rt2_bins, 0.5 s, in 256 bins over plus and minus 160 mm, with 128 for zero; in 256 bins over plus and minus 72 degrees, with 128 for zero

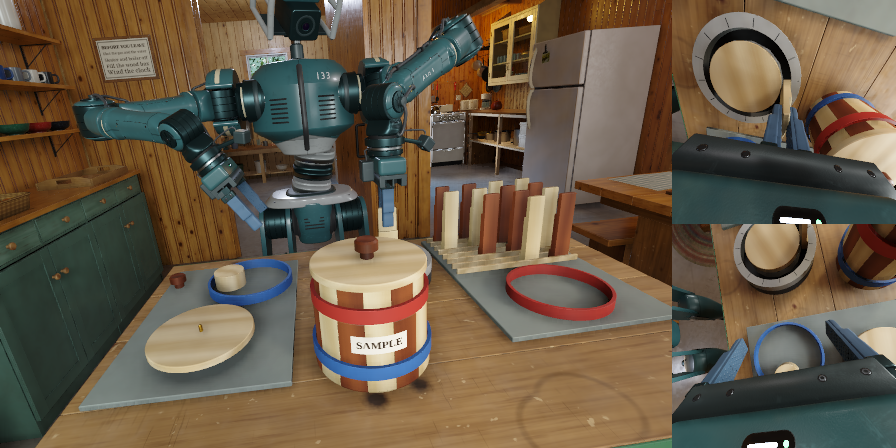R 441 -118 171, 0 55 -84, 100 1 0, 110. L 517 129 157, 0 -1 -100, 100 1 0, 8. Base. Camera 1155 -17 372, -95 7 -32, 10 99 -8

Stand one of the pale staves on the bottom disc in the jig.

0 128 128 128 128 128 128 0 128 128 122 128 128 128 255 128 128 128
